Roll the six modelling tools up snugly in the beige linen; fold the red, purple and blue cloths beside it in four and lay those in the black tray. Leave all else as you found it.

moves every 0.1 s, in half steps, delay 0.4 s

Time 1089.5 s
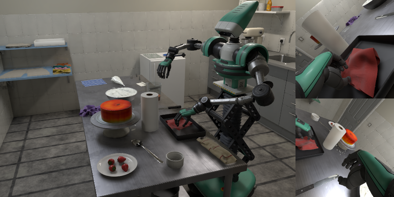C520 R531624716490599486441483421032t515523624i521570626m504571625r488571622l472573609e595579813 L550680629473596503596527490024t515473624i521434625m504434625r488433622l472431609e653614578

hold
L498498499
hold
hold
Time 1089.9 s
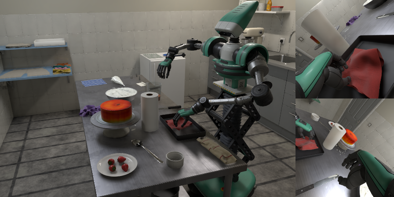C520 R531624716490599486441483421032t515523624i521570626m504571625r488571622l472573609e595579813 L548680629473596503596527490024t515473624i521434625m504434625r488433622l472431609e651614578

hold
L500500500
L500502500
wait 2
L500502500
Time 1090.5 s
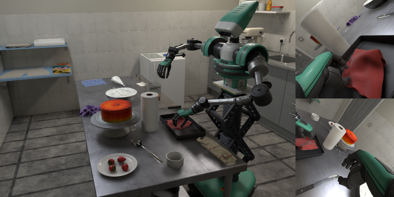C520 R531624716490599486441483421032t515523624i521570626m504571625r488571622l472573609e595579813 L548680629473596503596527490024t515473624i521434625m504434625r488433622l472431609e651614578

hold
hold
hold
hold
L498500499
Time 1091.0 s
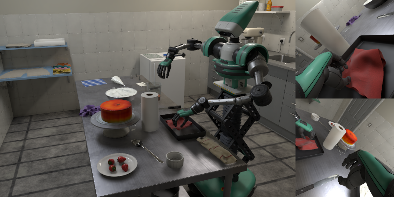C520 R531624716490599486441483421032t515523624i521570626m504571625r488571622l472573609e595579813 L548681629473596503596527490024t515473624i521434625m504434625r488433622l472431609e651614579

L494500500
L492502499
L490502499
L491500497
L491502497
L490502499
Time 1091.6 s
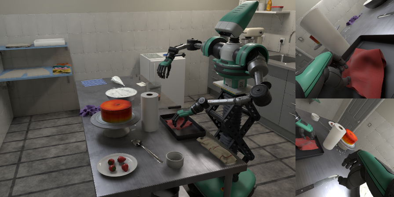C520 R531623716490599486441483421032t515523624i521570626m504571625r488571622l472573609e595579813 L547681629473596503596527490024t515473624i521434625m504434625r488433622l472431609e650615579

L492500499
L492500499
L490502499
L491502497t499501500
